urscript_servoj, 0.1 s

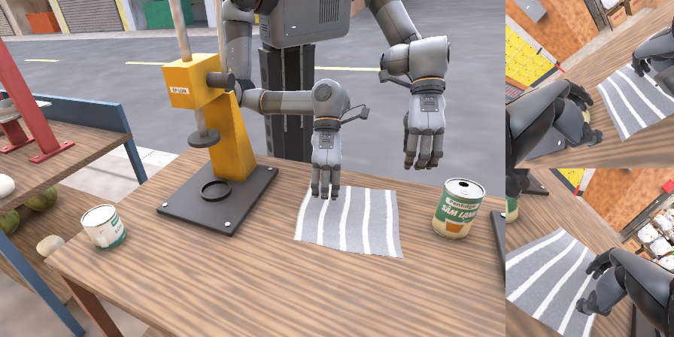R joints 9 16 -32 99 -16 -84 69, 551 -174 53, 0 1 -100, 84 -54 0, 52, tips 17 12 123, 27 81 125, 6 81 124, -16 81 121. L joints 35 18 -41 92 26 -69 19, 613 -10 131, -1 0 -100, -84 54 1, 52, tips 17 -13 123, 27 -81 124, 6 -81 124, -16 -81 121. Torso joints 627. Camera 1048 -492 502, -81 20 -55, 30 95 -10
servoj([0.1642, 0.2721, -0.5568, 1.7247, -0.2766, -1.4598, 1.1974]) # right
rq_move(116) # right
set_thumb([0.017, 0.012, 0.123]) # right
set_index([0.027, 0.081, 0.125]) # right
set_middle([0.006, 0.081, 0.124]) # right
set_ring([-0.016, 0.081, 0.121]) # right
servoj([0.6130, 0.3130, -0.7104, 1.6016, 0.4589, -1.2054, 0.3360]) # left
rq_move(117) # left
set_thumb([0.017, -0.013, 0.123]) # left
set_index([0.027, -0.081, 0.124]) # left
set_middle([0.006, -0.081, 0.124]) # left
set_ring([-0.016, -0.081, 0.121]) # left
set_torso([0.627])

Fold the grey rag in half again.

servoj([0.1385, 0.3082, -0.5177, 1.7465, -0.2498, -1.4341, 1.1668]) # right
rq_move(115) # right
set_thumb([0.017, 0.011, 0.123]) # right
set_index([0.027, 0.080, 0.125]) # right
set_middle([0.006, 0.081, 0.125]) # right
servoj([0.6980, 0.2465, -0.7380, 1.4334, 0.5008, -1.1297, 0.2786]) # left
set_thumb([0.017, -0.012, 0.123]) # left
set_index([0.026, -0.081, 0.124]) # left
